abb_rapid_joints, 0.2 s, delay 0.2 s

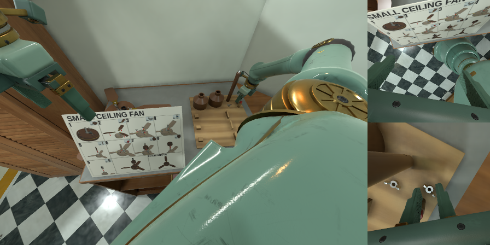R joints 100 93 -142 64 135 -49 -27, 254 -715 842, 15 -1 -99, -6 -100 0, 24. L joints 120 12 -89 92 153 -117 58, 404 -4 1208, 0 0 -100, -89 -46 0, 110. Torso joints 371. Base. Head -46 54. Camera 106 -53 1397, 40 -42 -81, -72 -70 0
T_ROB_R: MoveAbsJ [100.5,92.5,-141.7,64.1,134.9,-49.0,-26.9], vmax, fine, tool0;
T_ROB_R: g_MoveTo 24.4;
T_ROB_L: MoveAbsJ [119.9,11.6,-88.8,92.4,153.2,-116.6,58.2], vmax, fine, tool0;
T_ROB_L: g_MoveTo 110.0;
Set_torso [370.5];
Set_base [0.0,0.0,0.0];
Set_head [-45.8,54.5];

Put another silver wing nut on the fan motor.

T_ROB_R: MoveAbsJ [99.3,90.9,-143.5,63.0,138.2,-47.0,-29.5], vmax, fine, tool0;
T_ROB_L: MoveAbsJ [119.9,11.6,-88.8,92.3,153.2,-116.6,58.1], vmax, fine, tool0;
Set_base [-0.1,-0.1,0.0];
